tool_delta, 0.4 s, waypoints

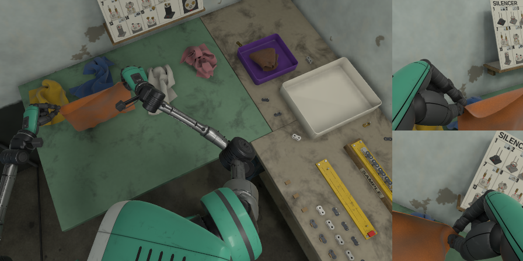R -268 969 606, -43 85 31, -34 -47 81, 0, tips 16 41 123, 17 51 125, 6 45 63, -10 43 56, -22 42 51. L -498 967 493, 45 66 60, 33 50 -80, 0, tips 10 -44 124, 19 -50 125, 6 -45 63, -10 -43 56, -22 -42 51. Base. Camera 2042, 0 92 39, 100 0 0

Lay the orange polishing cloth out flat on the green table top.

R485341526496495497501t500509497i501493497m500500500r500500500l501500501 L493658523493493506501t507488496i501512495m500500500r500501500l500500500
